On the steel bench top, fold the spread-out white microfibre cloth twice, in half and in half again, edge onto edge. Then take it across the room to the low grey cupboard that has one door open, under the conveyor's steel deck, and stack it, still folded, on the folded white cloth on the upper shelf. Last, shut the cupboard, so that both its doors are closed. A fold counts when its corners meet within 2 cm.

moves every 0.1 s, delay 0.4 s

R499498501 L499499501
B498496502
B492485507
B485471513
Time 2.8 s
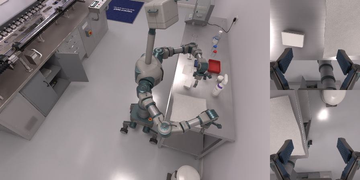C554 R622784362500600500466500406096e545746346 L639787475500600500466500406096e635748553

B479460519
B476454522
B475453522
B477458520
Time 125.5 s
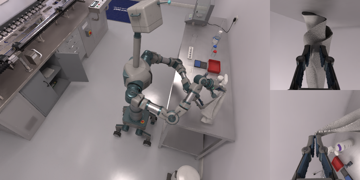C554 R656724411591541496459591502002e563754372 L646801419556541428579500562015e603784536

hold
hold
hold
hold
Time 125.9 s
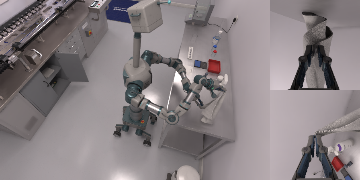C554 R656724411591541496459591502002e563754372 L646801419556541428579500562014e603784536

hold
hold
hold
hold
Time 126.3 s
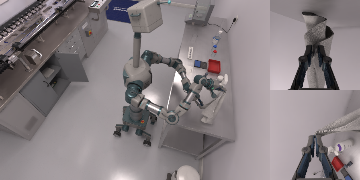C554 R656724411591541496459591502002e563754372 L646801419556541428579500562014e603784536

hold
hold
hold
hold
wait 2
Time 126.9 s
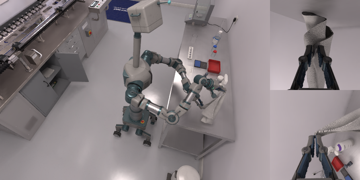C554 R656724411591541496459591502002e563754372 L646801419556541428579500562014e603784536

hold
hold
hold
hold
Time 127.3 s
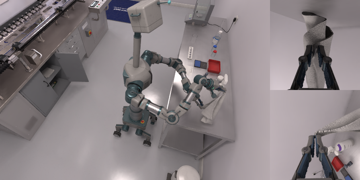C554 R656724411591541496459591502002e563754372 L646801419556541428579500562014e603784536

hold
hold
hold
hold
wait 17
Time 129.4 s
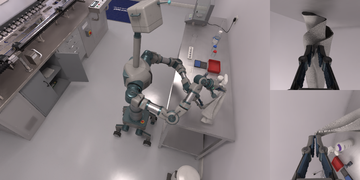C554 R656724411591541496459591502002e563754372 L646801419556541428579500562014e603784536

hold
hold
hold
L499498500500500500493
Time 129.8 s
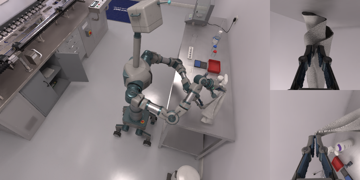C554 R656724411591541496459591502002e563754372 L646801419556541428579500562014e603784536

L499498500500500500493
L498498500500500500494
hold
hold
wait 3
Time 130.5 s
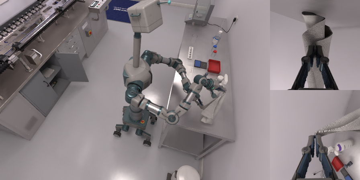C554 R656724411591541496459591502002e563754372 L646800419556541428579500562004e604784536

hold
hold
hold
hold
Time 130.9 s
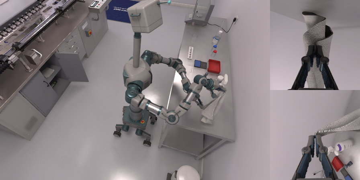C554 R656724411591541496459591502002e563754372 L646800419556541428579500562004e604784536

hold
hold
hold
hold
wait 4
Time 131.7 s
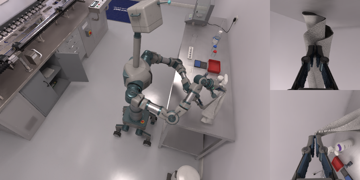C554 R656724411591541496459591502002e563754372 L646800419556541428579500562004e604784536

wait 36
L499498501
hold
hold
hold
hold
hold
R488498502499499504500 L495494518505504501500e504482517
R479498504499498509500 L490489536510507501500e505467534
R475498507499498511500 L488485544512509502500
R475498508499498511500 L488486544512509503500
R476499506499498511500 L488486542512509503500
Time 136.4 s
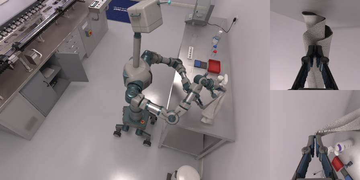C554 R656724411591541496459591502002e563754372 L646800419556541428579500562004e604784536

R476500504499498511500 L487486541513510502500
R470502500499497512500e496489494 L483486538514511503500
R463506497499497513500e489485483 L478484535515511503500
R458509494499497513500e483480476 L473483532515511503500e493474516
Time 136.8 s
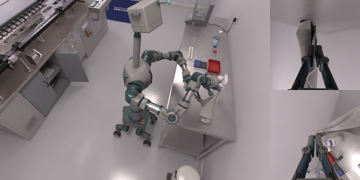C554 R647724413586552497448586500002e563751371 L642796434548552430584494553004e604769552

R456510492499497514500e478479474 L471484530515511503500e492476515
R455511492500497514500e475477474 L470483528515511503500
R455513493500497514500e472478474 L469482526516511503500
R456513495500497513500e472477478 L469481523515511503500
